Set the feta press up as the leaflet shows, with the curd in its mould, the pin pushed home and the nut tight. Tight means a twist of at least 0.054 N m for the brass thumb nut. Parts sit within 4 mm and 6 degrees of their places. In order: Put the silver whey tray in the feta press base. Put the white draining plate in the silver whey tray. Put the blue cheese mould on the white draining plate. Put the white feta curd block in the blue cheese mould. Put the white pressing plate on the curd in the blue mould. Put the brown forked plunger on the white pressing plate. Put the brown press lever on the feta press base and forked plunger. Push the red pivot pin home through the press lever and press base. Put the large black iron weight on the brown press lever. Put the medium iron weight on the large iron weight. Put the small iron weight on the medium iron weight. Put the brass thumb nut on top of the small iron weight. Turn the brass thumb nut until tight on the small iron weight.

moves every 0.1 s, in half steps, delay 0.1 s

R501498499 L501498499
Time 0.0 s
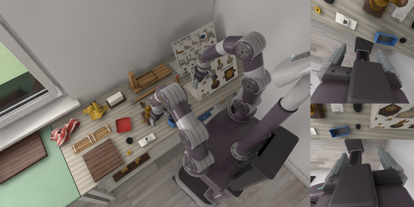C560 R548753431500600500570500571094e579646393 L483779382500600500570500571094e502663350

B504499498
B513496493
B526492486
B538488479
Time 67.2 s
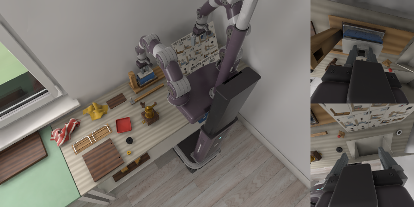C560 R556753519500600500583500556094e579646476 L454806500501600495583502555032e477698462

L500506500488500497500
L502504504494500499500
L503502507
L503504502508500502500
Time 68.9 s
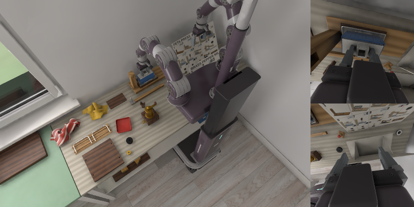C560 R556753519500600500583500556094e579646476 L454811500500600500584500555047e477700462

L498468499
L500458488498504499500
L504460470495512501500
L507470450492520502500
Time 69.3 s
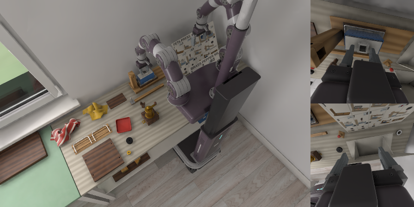C560 R556753519500600500583500556094e579646476 L454803498499600498586502551047e478693459

L507480434490526501500
L504490419487530502505
L501502409486532501500
L497516407484534500500
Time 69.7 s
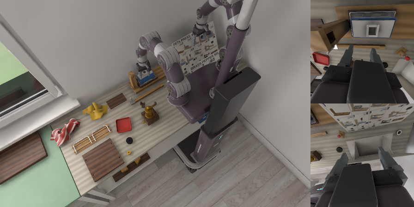C560 R556753519500600500583500556094e579646477 L455801484497600492594506535052e478687455

L496526406482534499500
L493532403482534499500
L490532403483534497500
L488530407483534497505
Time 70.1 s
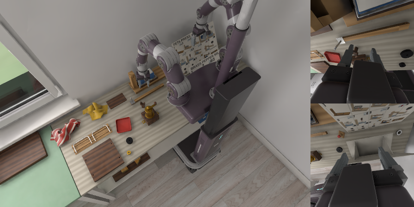C560 R556753519500600500583500556094e579646477 L453807464495598481599507509052e475688451

L485528405483534497500
L485526412483532497497
L490522424486528496500
L493522442488522497500
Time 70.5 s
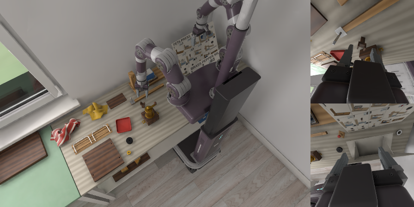C560 R556753519500600500583500556094e579646477 L450813445493596471599503484054e470691446

L493522461491516499500
L497518477494510499500
L500508488
hold
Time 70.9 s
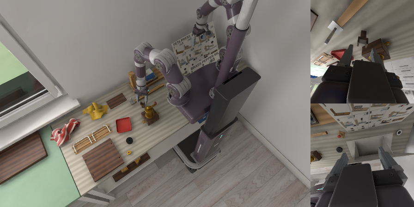C560 R556753519500600500583500556094e579646477 L449817437492594467596499474054e468696444

hold
hold
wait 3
L502528501
L502552504
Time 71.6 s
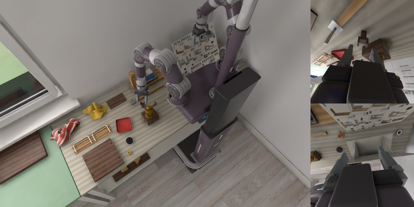C560 R556753519500600500583500556094e579646477 L449817437491594467597500474054e468696444

L501542503
L500520500501502503500
hold
L501500498
